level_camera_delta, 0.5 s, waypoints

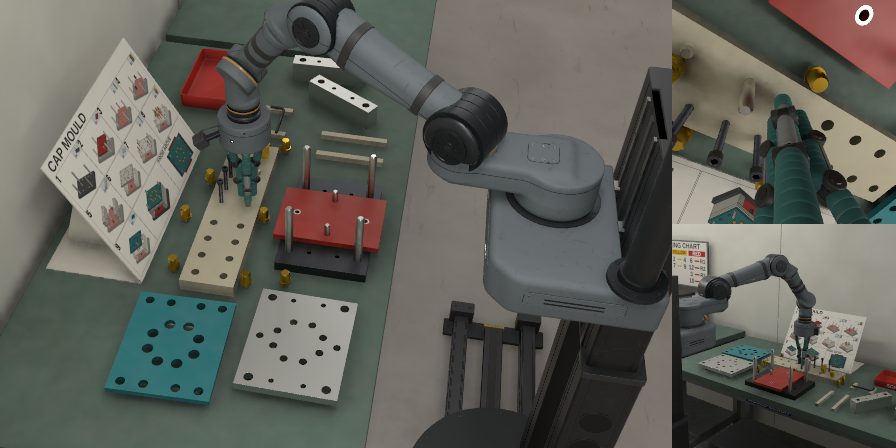R -131 1240 1362, 1 100 0, 92 -1 -40, 10. Base. Camera 1304, 3 70 72, 100 -4 0

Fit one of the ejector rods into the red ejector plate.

R511464497500500500490 B500500500
